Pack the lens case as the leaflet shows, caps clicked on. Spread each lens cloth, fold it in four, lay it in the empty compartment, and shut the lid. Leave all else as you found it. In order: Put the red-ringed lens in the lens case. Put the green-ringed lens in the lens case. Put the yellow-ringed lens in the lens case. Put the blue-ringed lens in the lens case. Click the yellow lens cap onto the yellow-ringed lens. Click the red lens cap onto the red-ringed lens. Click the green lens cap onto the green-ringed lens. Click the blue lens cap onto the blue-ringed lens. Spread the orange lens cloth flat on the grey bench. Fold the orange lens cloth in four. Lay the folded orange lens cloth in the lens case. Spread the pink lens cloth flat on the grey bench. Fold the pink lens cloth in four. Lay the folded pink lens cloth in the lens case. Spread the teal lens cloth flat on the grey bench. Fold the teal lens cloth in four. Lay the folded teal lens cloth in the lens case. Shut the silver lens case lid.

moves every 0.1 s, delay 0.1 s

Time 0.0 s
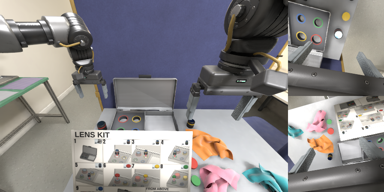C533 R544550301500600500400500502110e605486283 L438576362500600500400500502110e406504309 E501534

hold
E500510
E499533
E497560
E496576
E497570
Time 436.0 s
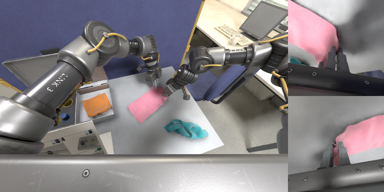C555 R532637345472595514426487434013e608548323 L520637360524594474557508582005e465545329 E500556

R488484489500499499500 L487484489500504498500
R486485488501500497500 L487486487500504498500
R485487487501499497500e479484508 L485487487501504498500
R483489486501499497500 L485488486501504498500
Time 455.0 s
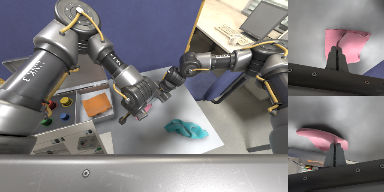C555 R507636331446583485561526425002e601556326 L494637319505594534448474581002e457535330 E500556

R502513497495500495500 L502513497495500496500
R502513498493500494500 L502513498494500496500
R501513498491500493500 L502512499494500496500
R501512498490500492500 L502511498494500496500
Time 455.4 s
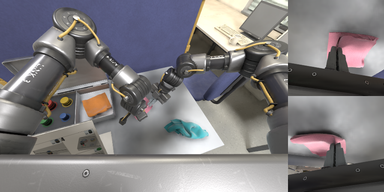C555 R508641330451585478562516423002e597557327 L495642318509596527447482583002e451540332 E500556

R501511499491500492500 L501508499494500496500
R500509500492500493500 L500504499495500496515
R500508500 L500502498496500497513
R500508500 L501501497497500498527
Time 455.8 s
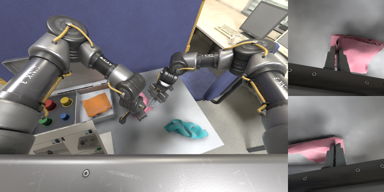C555 R508644330459585468563501422002e589558330 L495644318514597520446491584017e442545334 E500556

L501499497
R502507500 L501498498499500500535
L500498499501500501500
L500499500502500501516
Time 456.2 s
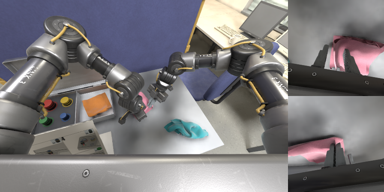C555 R508644330459585467563500422002e588558330 L495644317514597519446492584050e442544334 E500556

L500502500503500502500
L500505501504500503500
L500508501
L500508501
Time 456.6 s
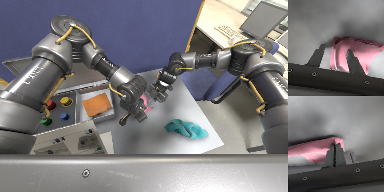C555 R508644330459585467563500422002e588558330 L495645317512597523446487583053e447545333 E500556

L500507500
L499506501500500500496
hold
L498505502501500501492
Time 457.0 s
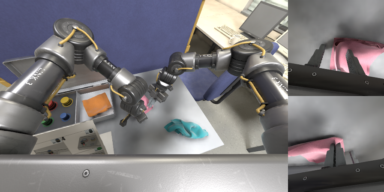C555 R508644330459585468563501422002e589558330 L495646317513597523446488583050e446546334 E500556

L497505504502500502500
L495505507503500503494
L495505508503500503500
L494505509504500503494
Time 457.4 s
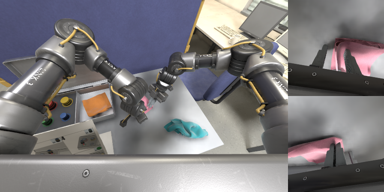C555 R508644330459585468563501422002e588558331 L495646317512596523446486583041e447546334 E500556

L494505509504500503500
L495505509505500503494
L494505510505500504500
L495505509505500504494
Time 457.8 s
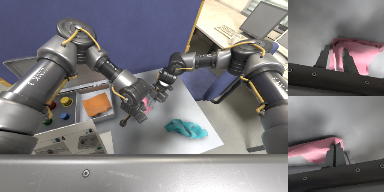C555 R508644330459585468563501422002e588558331 L495646318510596527447483583032e450546334 E500556

L495505510506500504500
L497505508506500504493
L496505509507499505500e524500495
L496505508506500505496e523499495
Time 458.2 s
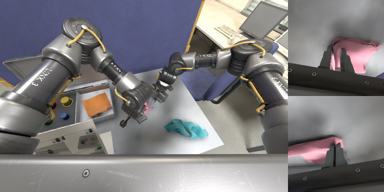C555 R508644330459585468563500422002e588558331 L494646319506595532447476581021e455545332 E500556

L496505509505500503500
L495505510503500502492
L494504511
L496503507501500501497
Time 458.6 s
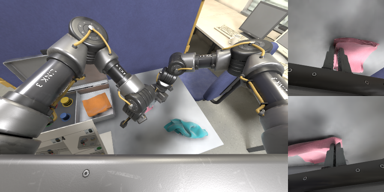C555 R508644330459585467563500422002e588558330 L493646320504594535448472581011e458544331 E500556

L497503507
L498502504501500500497
L498502504
L497502504
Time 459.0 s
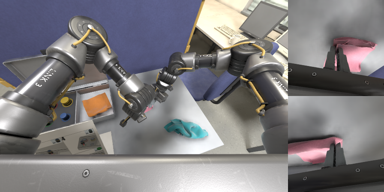C555 R508644330459585468563501422002e588558330 L492646322503593537448470580005e457544331 E500556

hold
L498502502
L499502501499500501490
L499501501
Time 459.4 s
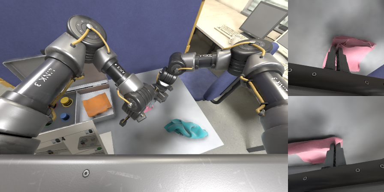C555 R508644330459585467563500422002e588558330 L492646322503593537448470580003e457544332 E500556

L499502500499500500500
hold
hold
hold
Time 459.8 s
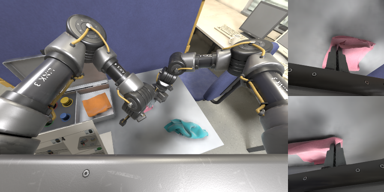C555 R508644330459585467563500422002e588558330 L492645322503593537448470580003e457543331 E500556

R501503500 L500501499495500498500
R501500500 L501499497491500495500
R500500500 L503498496489500493500
R499500500500500499514 L504498494489500492514
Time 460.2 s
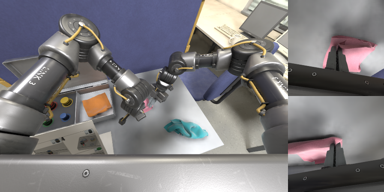C555 R508643330460586468563500422002e589558329 L492645321508595529447479582003e449543333 E500556

R502500497 L507499492489500492513
R506500494500500500524 L508499489490500494525
R507499492 L509500488493500495500
R507499492e507497499 L509500488495500496514
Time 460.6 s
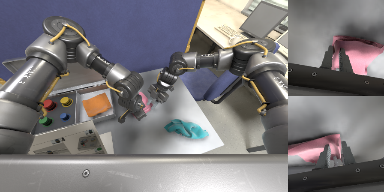C555 R510643328460586468563500422028e591558329 L495645317516597517446494584027e440545333 E500556

R506500492 L509500489496500497500
R505499494 L508499490497500498500
R504497495 L506497492
R503493497500500500505 L504493494
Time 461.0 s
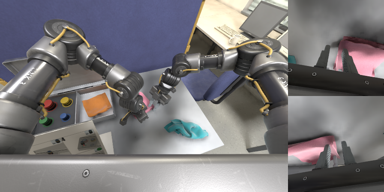C555 R512643325460586468563500422028e593557328 L498644313519597513446499584030e441547334 E500556

R501489498 L501489498
R499486499500501500503 L499486500500501500504e500483499
R497486499500506499500 L495486505500506500500e488485500
R495488499500512499500 L491487508500511500500e479488500
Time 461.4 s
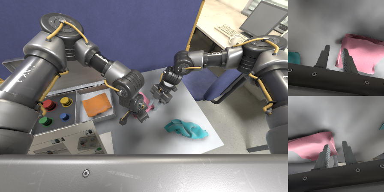C555 R512638325459586469561500421031e595554328 L498639313519597512448499585034e440541333 E500556

R494493498500517499500 L488491511500515499500e469495500
R493497497500519499503 L486495512500517499500e466497499
R493498497500520499500 L486496513500518499500e468498498
R493499497501520499505 L485497513500519499500e469498497
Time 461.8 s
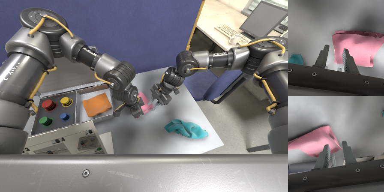C555 R509636324455587478543499410031e597555327 L494637317522597508465500594034e431540333 E500556

R493499497501520499500 L485497513501519499505
R493499497501519499500 L484497513501518499503
R494499498500519499500 L484497513500518499500
R494499498500519499500 L485498512500518500500
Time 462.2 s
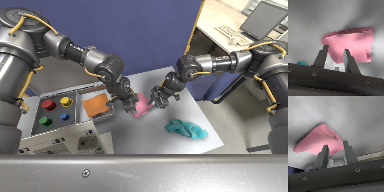C555 R507636323452587493514500401036e599557326 L487635323525597502492499600037e417539332 E500556

R493499498500520498500 L487498512500518499500
R492499497501520498504 L489498511501518499503
R490500498501520499500e482498506 L490499511501518499500
R489501499501519499500 L493501509501518500504
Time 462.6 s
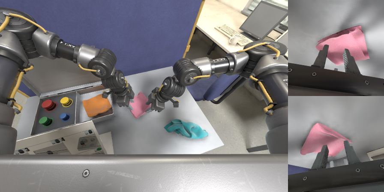C555 R504635322454588506487500401040e595558328 L482635327526597497517499599040e410538330 E500556

R489502499500519499500 L496502509500519500500
R488502499500519499503 L497503509500519499500
R488502499500520499500 L497503508500518499500e502498500
R488501499501520498500 L496503507500518499503e504495501
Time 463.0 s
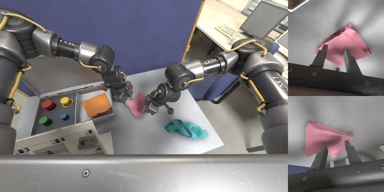C555 R499636322458589518462501407043e584557331 L481635331525596491541498591041e410538330 E500556

R488501499501520498500 L496502507501518499500e505496501
R488501499501519498503 L496502508501518499500
R489503499500520499500 L496504508501518499500
R489502499500519499500 L497503509500518500500
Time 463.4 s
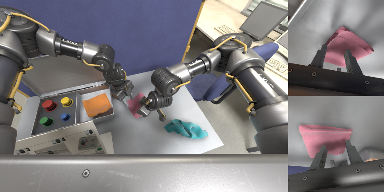C555 R494637322466590529439502421046e567555333 L479637334523596486562497578044e412537330 E500556

R492501499500515499500 L497502506500513500500
R495501499501510499500 L498501504500509500505
R498501500501506499500
hold
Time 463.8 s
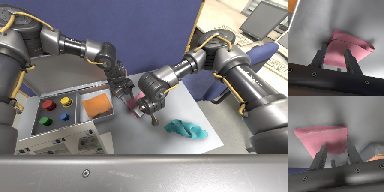C555 R492638322472590534428504431046e557553333 L479638336521596482572497569049e414537331 E500556

L501500500500500500497
hold
hold
R500499499
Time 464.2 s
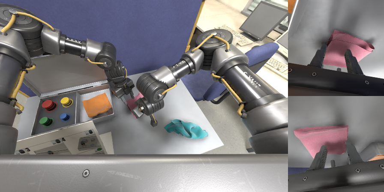C555 R492638322472590534427504432046e556553332 L479638336521596482572497569046e414537331 E500556

hold
hold
hold
R498504498499499499500 L500504499500502500500
R496508496 L501508498500504501504
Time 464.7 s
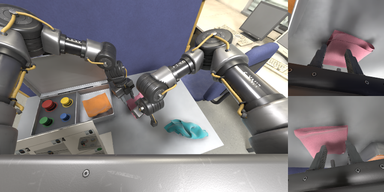C555 R492638321473590534428504431046e556553333 L479638336521596482573497569046e414537331 E500556

R494513492499499498500 L501513496500506502500
R493515490499499498500 L501515496500507503500
R494513492500499498500 L501513497500506502500
R496510494500499498500 L501510498500504501497
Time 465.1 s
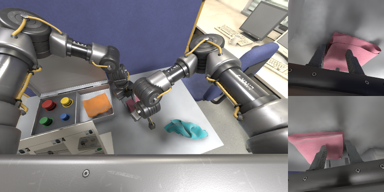C555 R490643319474591532428505430046e552556332 L479643335517597481578499563050e418539332 E500556

R498507497e493503499 L500507499
R500507499e497502499 L500507499
R500506500 L500506500
R501504500500500500495 L500505500500500500495
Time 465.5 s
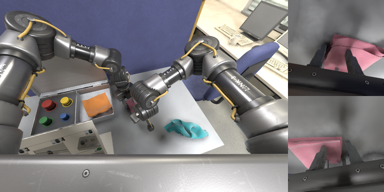C555 R489645318475591532429506430046e549557331 L479645334516597480579499561047e420541332 E500556

R501502500 L501502501
R502501502500500500489 L502501501500500500492
R502500503501500499500 L503500502
R503500503501500499492 L503501502500500500495
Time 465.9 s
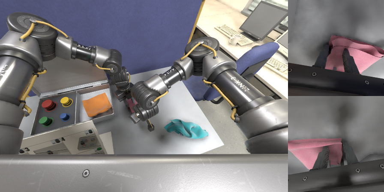C555 R489646318476591533429506430035e550558331 L480646335516597480579499561034e420542333 E500556

R502500502501500499500 L503501502
R502500502501500499496 L503501502500500500494
R502500503 L503500502
R503500503501500499493 L503501502500500500494
